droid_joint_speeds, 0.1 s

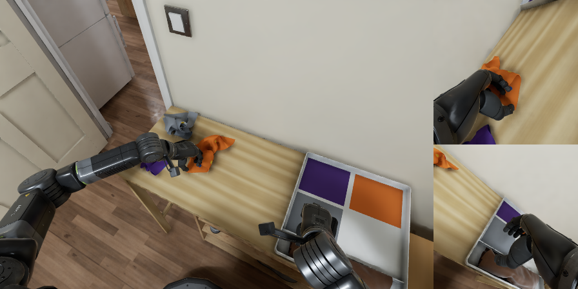R joints 55 55 -53 130 42 -87 59, 435 -206 973, 5 0 -100, 100 4 5, 58, tips 15 10 124, 21 83 125, 4 83 126, -12 83 121, -27 86 109. L joints 46 47 -52 101 50 -60 20, 517 204 860, 1 0 -100, -91 42 -1, 29, tips 14 -25 125, 24 -68 125, 6 -69 125, -10 -40 66, -22 -39 59. Torso joints 312. Base. Camera 182 -123 1613, 50 31 -81, 47 -88 -5

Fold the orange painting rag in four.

[0.00, 0.00, 0.00, 0.00, 0.00, 0.00, 0.00, 0.40, 0.000, 0.000, 0.000, 0.000, 0.000, 0.000, 0.000, 0.000, 0.000, 0.000, 0.000, 0.000, 0.000, 0.000, 0.000, 0.00, 0.00, 0.00, 0.00, 0.00, 0.00, 0.00, 0.70, 0.000, 0.000, 0.000, 0.000, 0.000, 0.000, 0.000, 0.000, 0.000, 0.000, 0.000, 0.000, 0.000, 0.000, 0.000, 0.000, 0.000, 0.000, 0.00]
